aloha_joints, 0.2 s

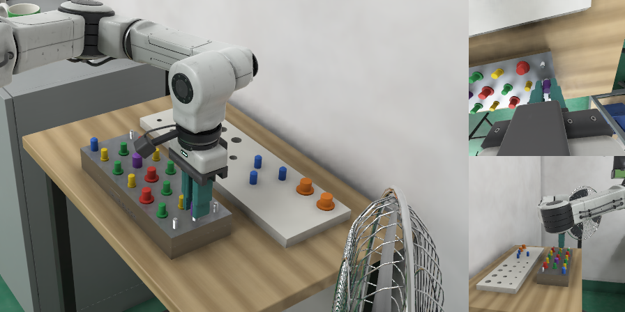R joints -41 76 90 123 -78 -97 -81, 648 -121 875, 0 0 -100, 0 -100 0, 17. Torso joints 355. Base. Camera 120 -883 1560, 52 66 -54, 80 -59 5
[-0.711, 1.327, 1.579, 2.143, -1.362, -1.696, -1.419, 0.18, 0.355, 0.000, 0.000, 0.000]

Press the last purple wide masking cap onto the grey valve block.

[-0.713, 1.314, 1.596, 2.137, -1.342, -1.687, -1.413, 0.00, 0.355, 0.000, 0.000, 0.000]
